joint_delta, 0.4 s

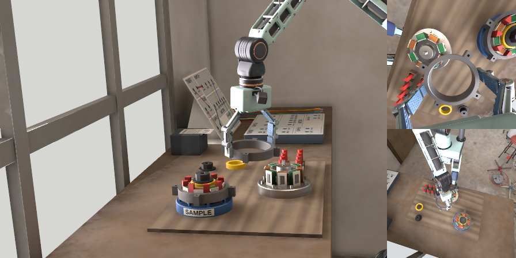R joints 10 43 40 102 -41 48 -84, 517 155 112, 6 -4 -100, 72 70 1, 129. Torso joints 381. Base. Camera 272 1652 495, 26 -95 -20, -97 -25 -6

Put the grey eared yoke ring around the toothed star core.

R448425501651463438638481 B500500500
